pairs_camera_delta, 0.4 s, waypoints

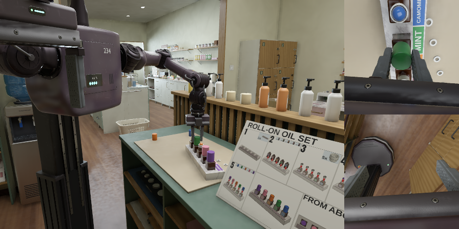R -165 -9 272, 1 97 23, -43 21 -88, 110. L 123 120 1098, 1 97 23, 100 -2 5, 30. Base. Camera 478, -1 -97 -23

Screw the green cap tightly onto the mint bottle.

R: position x=+0 y=+0 z=+0 | L: position x=+0 y=+1 z=+0 rotation rx=+0.3 ry=+20.1 rz=+4.7 grip=-10 | base forward=+0 left=+0 turn_left=+0.0
